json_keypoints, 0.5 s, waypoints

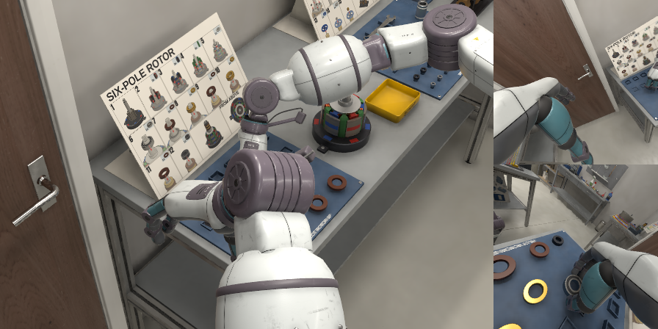R 756 -81 23, 0 0 -100, -21 98 0, 48, tips 21 24 153, 33 92 155, 9 92 154. L 586 357 437, 0 0 -100, -100 0 0, 119, tips 21 14 152, 30 -130 154, 6 -130 154. Camera 219 851 1242, 36 -60 -72, -86 -51 0
{"right": {"points": [755.5, -81.0, 142.6, 762.8, -114.4, 22.7, 748.5, -48.1, 22.6], "thumb": [21.3, 23.7, 153.5], "index": [33.5, 91.8, 154.6], "middle": [8.7, 92.0, 154.4]}, "left": {"points": [585.7, 356.5, 556.9, 516.1, 356.5, 437.0, 655.1, 356.5, 436.9], "thumb": [21.4, 13.5, 151.9], "index": [29.9, -129.6, 153.6], "middle": [5.8, -130.1, 154.5]}}

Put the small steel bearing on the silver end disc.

{"right": {"points": [755.1, -81.2, 140.6, 760.9, -105.1, 20.7, 750.4, -57.3, 20.6], "thumb": [23.2, 47.7, 148.3], "index": [32.5, 79.5, 152.6], "middle": [8.7, 81.4, 151.2]}, "left": {"points": [585.3, 356.6, 557.0, 515.7, 356.7, 437.1, 654.7, 356.6, 437.0]}}
